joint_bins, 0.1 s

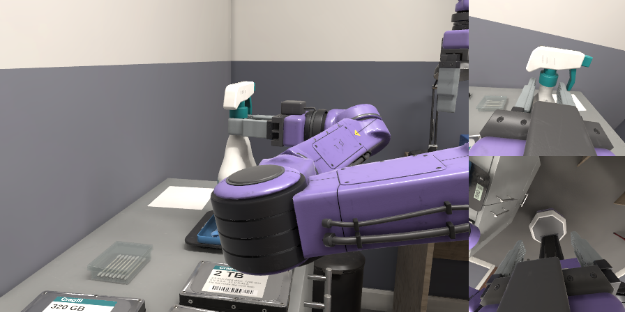R joints 142 28 76 108 102 108 -141, 357 -40 258, 0 0 -100, 0 -100 0, 94. L joints 69 55 108 126 -145 -129 129, 571 289 218, 82 57 0, 57 -82 0, 44. Torso joints 628. Camera -69 699 337, 83 -51 -23, -53 -85 0

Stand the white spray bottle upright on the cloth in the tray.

128 128 128 128 128 128 128 255 125 125 130 132 132 118 132 121 128
